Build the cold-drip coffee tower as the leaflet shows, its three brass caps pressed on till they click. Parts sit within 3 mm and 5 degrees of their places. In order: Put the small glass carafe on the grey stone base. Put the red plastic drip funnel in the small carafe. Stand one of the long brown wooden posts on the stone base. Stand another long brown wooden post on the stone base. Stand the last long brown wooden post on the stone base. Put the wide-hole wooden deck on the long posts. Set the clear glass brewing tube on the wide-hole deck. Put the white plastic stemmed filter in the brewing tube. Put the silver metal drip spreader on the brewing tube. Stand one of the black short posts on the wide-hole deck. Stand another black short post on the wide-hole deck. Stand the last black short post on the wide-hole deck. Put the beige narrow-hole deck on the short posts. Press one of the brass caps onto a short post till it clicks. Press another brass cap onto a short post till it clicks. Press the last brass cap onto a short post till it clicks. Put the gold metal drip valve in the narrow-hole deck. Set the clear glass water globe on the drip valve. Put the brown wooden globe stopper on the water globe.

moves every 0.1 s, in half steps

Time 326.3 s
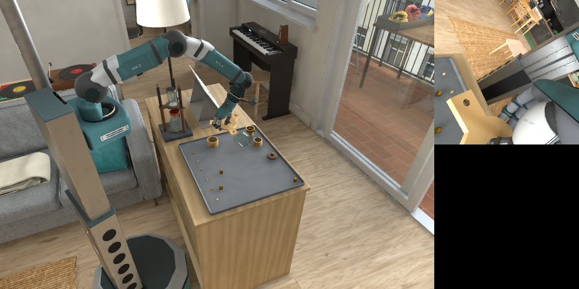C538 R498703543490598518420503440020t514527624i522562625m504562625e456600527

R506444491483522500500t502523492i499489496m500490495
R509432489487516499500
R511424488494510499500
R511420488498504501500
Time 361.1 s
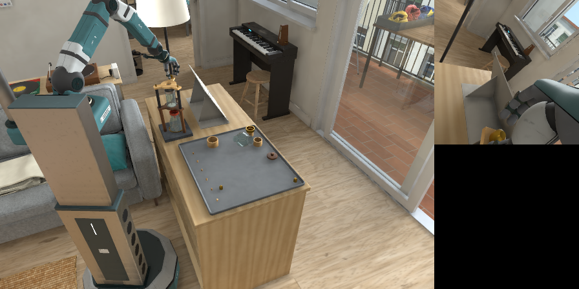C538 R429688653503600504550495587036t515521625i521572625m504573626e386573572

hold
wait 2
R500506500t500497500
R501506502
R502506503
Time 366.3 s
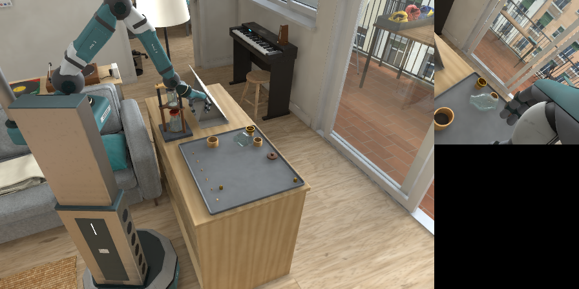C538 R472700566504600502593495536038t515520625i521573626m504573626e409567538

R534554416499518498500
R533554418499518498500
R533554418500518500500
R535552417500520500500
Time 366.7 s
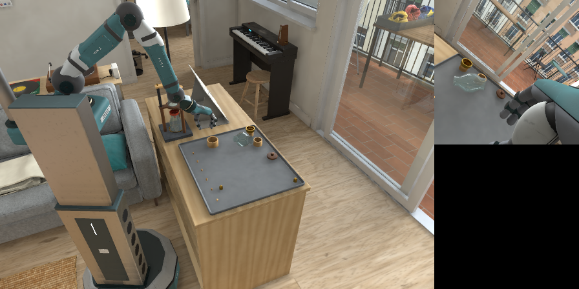C538 R479711549504600501597495524038t515520625i521573626m504574626e419576532

R536552416500518500500
R536554416499518498500
R535558417499518498500
R532558417500518500500
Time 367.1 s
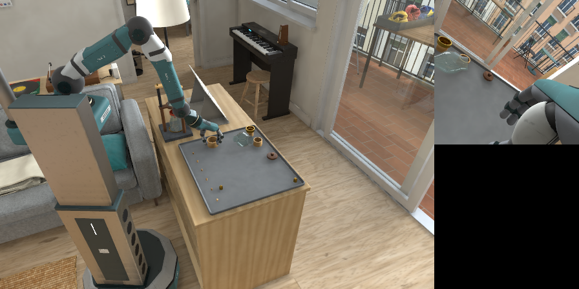C538 R486722533505600501599495511038t515520625i521573626m504574626e427586524

R529558416500518500500
R529558416499518498500
R529562419499516498500
R526566426499514498500
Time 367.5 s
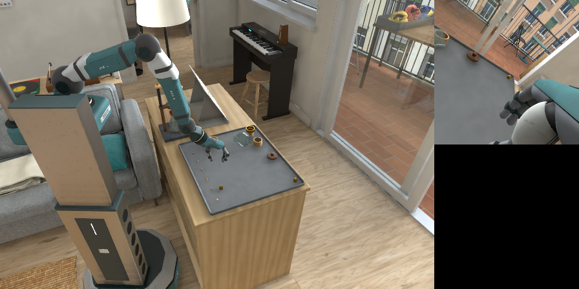C538 R492735517505600500600495499038t515520625i521573626m504574626e433598515

R520576442499510498500
R514586461500508500500
R507586478
R501582492
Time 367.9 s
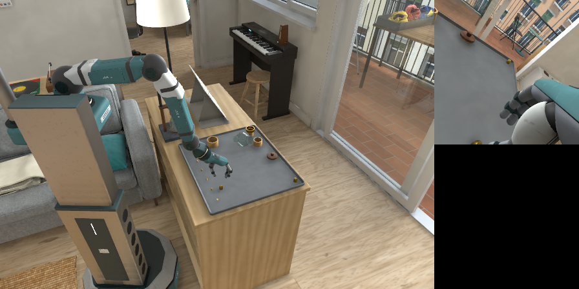C538 R495752510504600500600496494038t515520625i521573626m504574626e437615509

R500568497
R502556499
R502540499
R500528500
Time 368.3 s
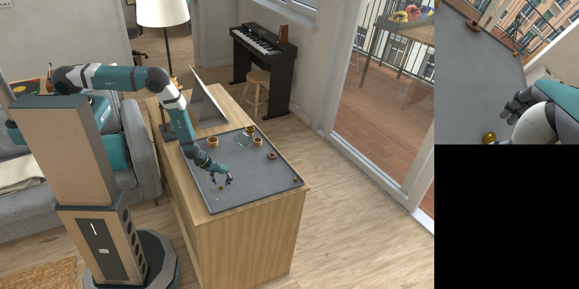C538 R495763509504600500600496494038t515520625i521573626m504574626e438627509

R500514500
hold
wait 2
R499506498
R499514498
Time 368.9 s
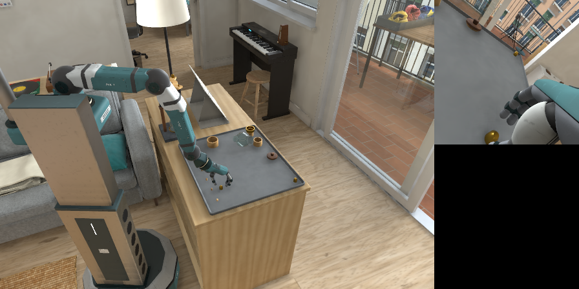C538 R495765509505600500600495494038t515520625i521573626m504574626e438629509

R499518498
R500520500
R499518498
R500514500
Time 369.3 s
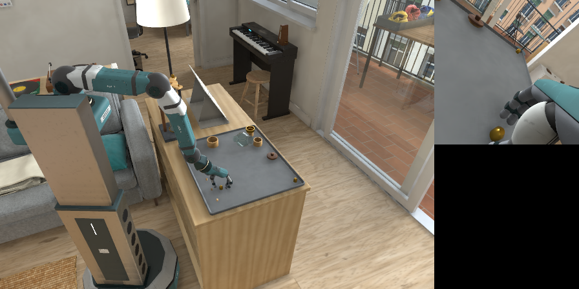C538 R495768509505600500600495494038t515520625i521573626m504574626e438633509

R500508500
hold
hold
Rt500506500i500493500m500494500
hold
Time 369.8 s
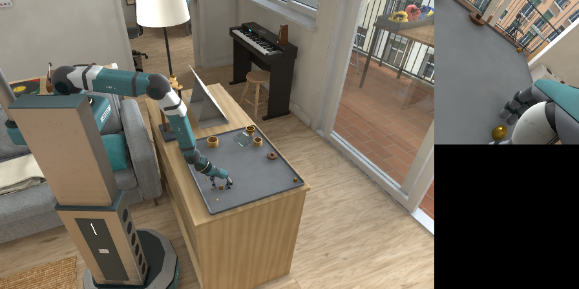C538 R495769509505600500600495494036t515521625i521572626m504573626e438634509

Rt500506500i500493500m500494500
Rt500505500i500493500m500494500
Rt500505500i500493500m500494500
Rt500505500i500493500m500494500
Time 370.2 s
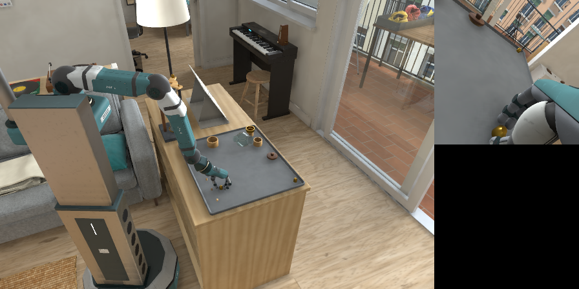C538 R495769509505600500600495494020t515528625i521563626m504564626e438634509

Rt500505500i500493500m500494500
Rt500505500i500493500m500494500
Rt500500499i500498499m500494499
R499500498500500500500t500500499m500494499
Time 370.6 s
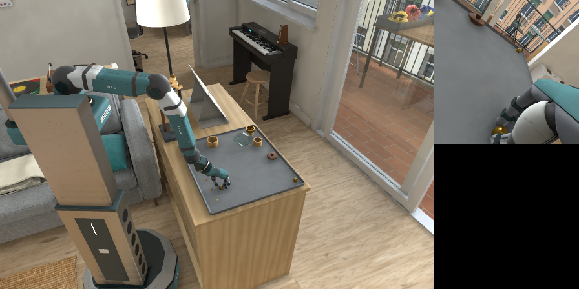C538 R495769509505600500600495494012t515531625i521558627m504558626e438634509

Rt500506498i500493498m500498499
Rt501515496i500489497m500498498
R500500500t501520495i499487496m500497498
hold
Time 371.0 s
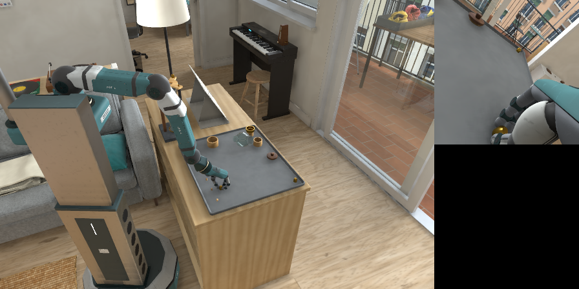C538 R495769509505600500600495494008t515533624i522555626m504557625e438634509

R500494500t502517495m501495498
R500486500i499488496
R500482500m501494497
R498484501t502517494i499487495
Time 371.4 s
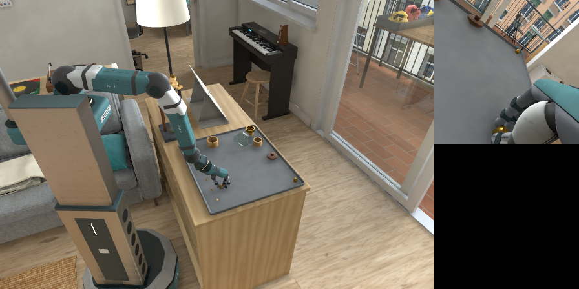C538 R495767509505600500600495494008t515533624i522555626m504557625e438632509

R498484501
R500484500
R500490500
R500496500
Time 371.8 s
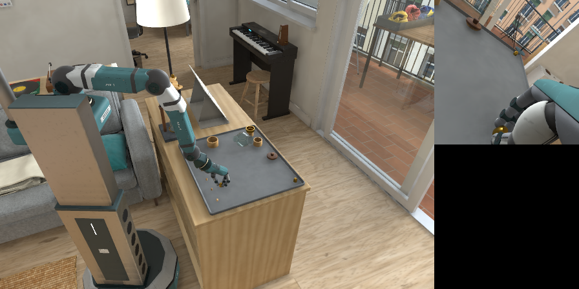C538 R495764509505600500600495494008t515533624i522555626m504557625e438629509

Rt503519494i498487495m500494497
hold
R500498500t503520493m500493497
R500488500i499485494
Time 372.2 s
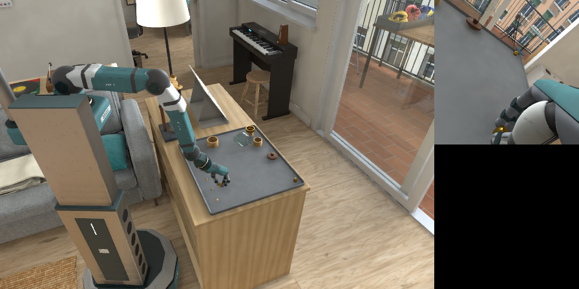C538 R495764509505600500600495494008t515533624i521556626m504557625e438629509

R500474500
R502458499t502520493
R502446499t502521492
R501430502i499484493
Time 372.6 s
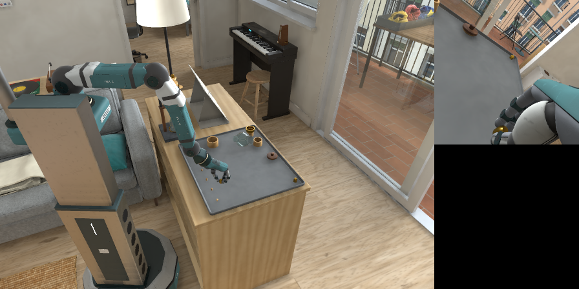C538 R495757509505600500600495494007t515533624i521555626m503556625e438621509

R499418506
R493410517500496500500
R487408531500494500500
R480414545500490500500
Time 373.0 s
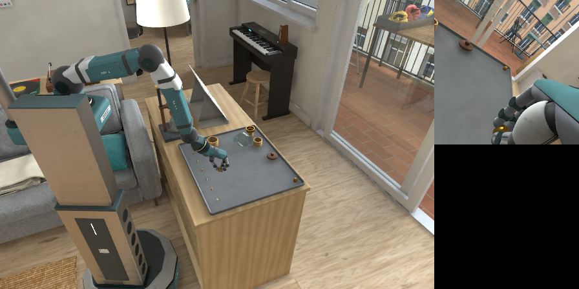C538 R494739512505600500600495496006t515534624i524553626m503557625e435604511

R474424557500488500500m501492496
R468434569501486502500t503519493i496489495m502490495
R467442575501484502500
R465446578501484502500
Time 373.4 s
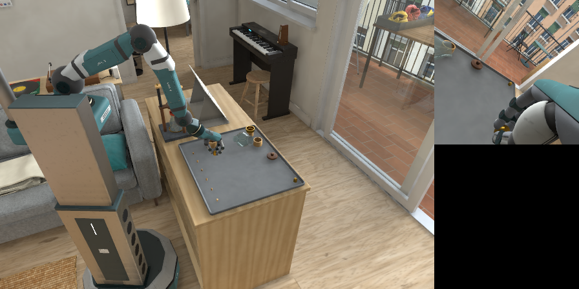C538 R488724525505600500600495505005t514536623i522552625m504559626e429589518

R465448578500482500500m501490496
R466446577500482500500
R467444579501482502500i500495498m501485493
R468442581501482502500
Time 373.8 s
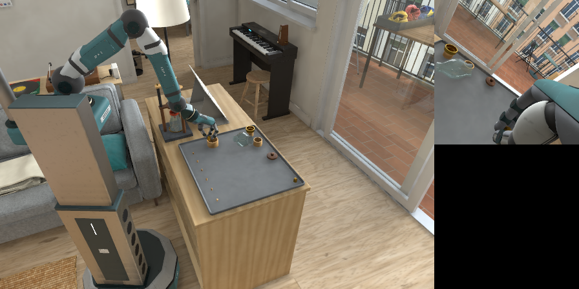C538 R481713540505600501598495518002t515537623i521548623m504561627e422579526

R467442579501482502500
R466444577500482500500
R465446578500482500500m500484492
R463446580501482502500
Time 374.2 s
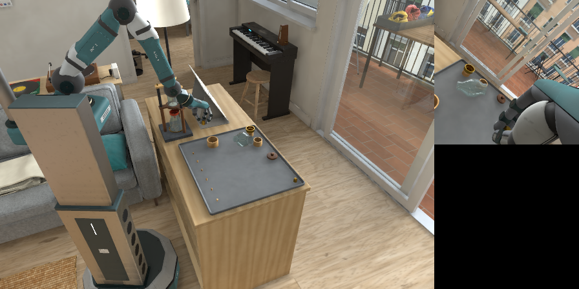C538 R474701556505600501595494530002t516537623i521548623m505561627e413569533

R464446581501482502500
R464444581500480500500
R464444581500480500500t502516495i499491496
R466444580501482502500
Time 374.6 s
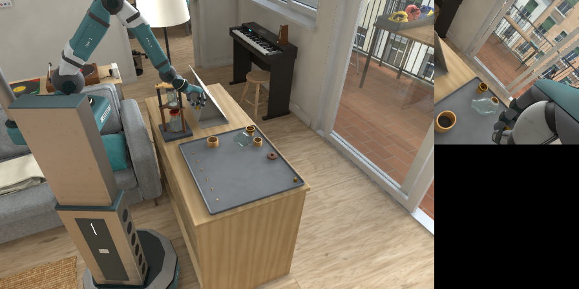C538 R467690572505600502590495543002t516537623i522547623m504560626e402561538

R465444578501482502500
R463448580500480500500
R460454582500480500500i498494497m500487494
R457462586501480502500
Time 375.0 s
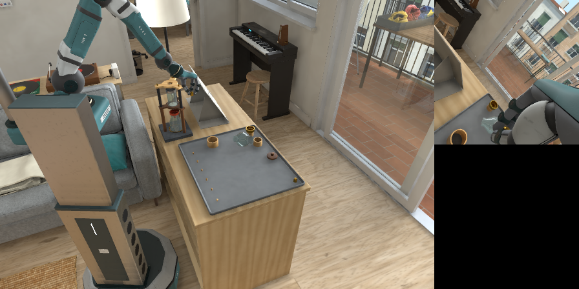C538 R460679588505600502583495555001t517536624i522546623m504559626e393556540

R456470587501480502500
R454478588500480500500t499516494i498495498m501485493
R451484590500480500500
R449490592500480500500
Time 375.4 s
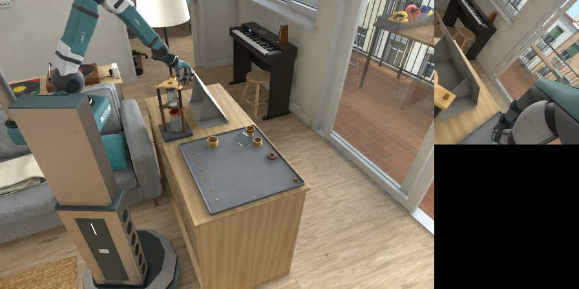C538 R451674605504600503575495566000t517538624i520543622m502559626e388555545

R451496590502480499500t500518493m502486494
R454504584500482500500m503487494
R460512572501484502500
R471526549
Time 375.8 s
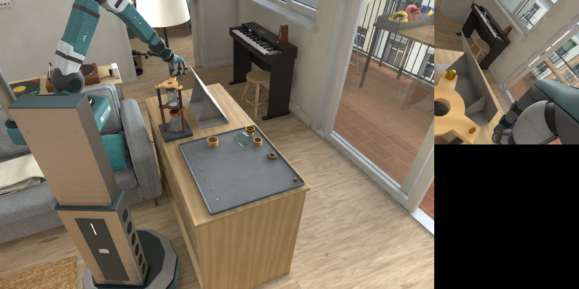C538 R442675622503600503565496576000t515537624i519542622m504560627e386558552

R482538527503496500500t502519492
R491536511502498499500
R497528502
R498514501
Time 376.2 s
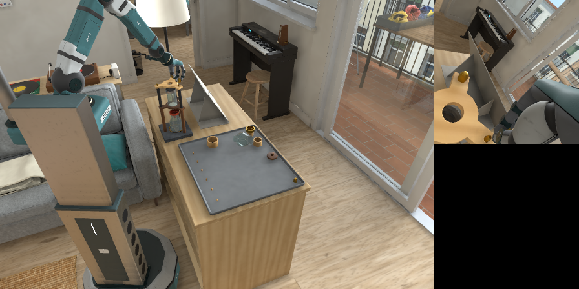C538 R440682625503600504564495577000t515537624i519542622m504561627e388562557

Rm500485493
hold
hold
R497502500500498497500
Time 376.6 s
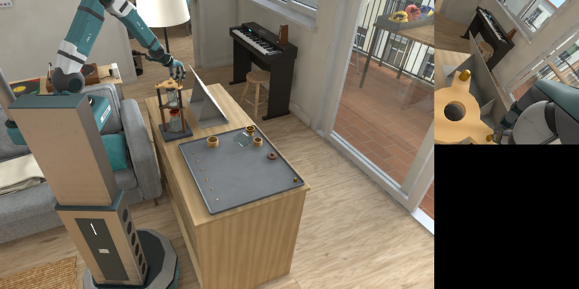C538 R440683625503600504564495577000t515537624i519542622m503560627e388562557

R496504501499496496500
R494506502499494496500
R494506502501494494500
R492504503501494494500
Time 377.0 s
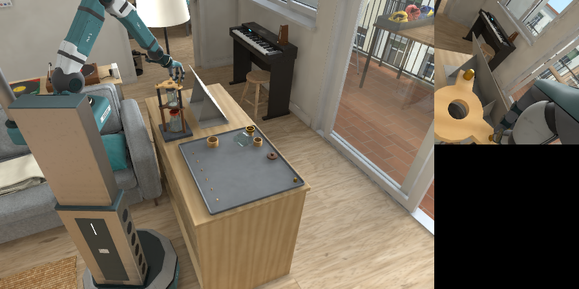C538 R439684626507600504560493579000t515537624i519542622m503560627e388562558

R491504501501494494500
R493504500501494494500
R496506501499494496500
hold
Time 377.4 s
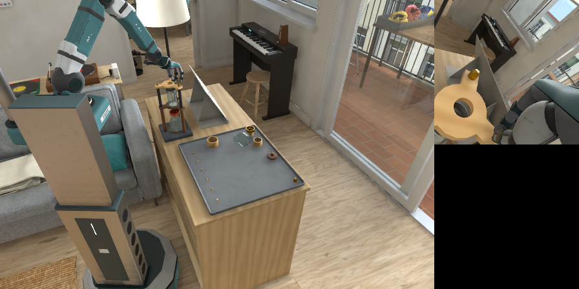C538 R438685626510599505557490582000t515537624i519542622m503560627e388563558

R498500501
hold
hold
R502502499
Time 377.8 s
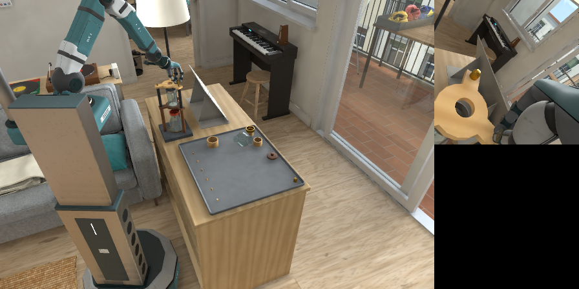C538 R438685626510599505556490582000t515537624i519542622m503560627e388563558

R504504499
R502506499
R502506499
R500506500
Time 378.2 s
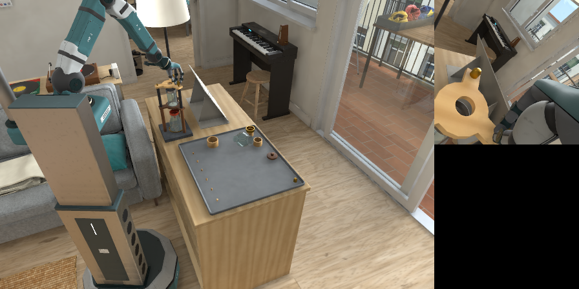C538 R438686626510599505556490582000t515537624i519542622m503560627e388563559

R500506500
R498506501
R500506500
R500502500502500499500
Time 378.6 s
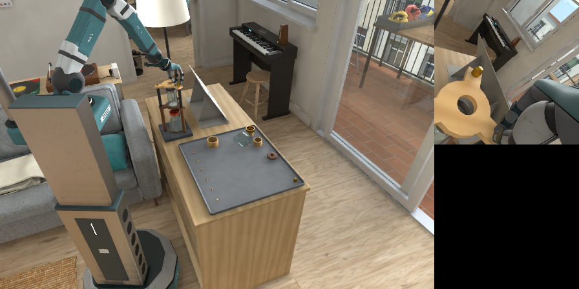C538 R438687626510599505556490582000t515537624i519542622m503560627e389564559

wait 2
R500500500
hold
R501502502
hold
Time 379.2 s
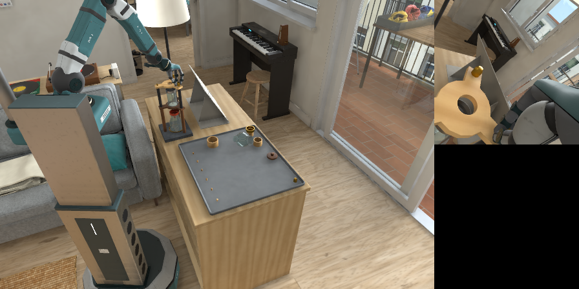C538 R438687626511599505556490582000t515537624i519542622m503560627e389564560

hold
hold
Rt501510497i500498499m501493497
R502502499t500501500i500499500m500499500
Rt500498500i500502500m500502500
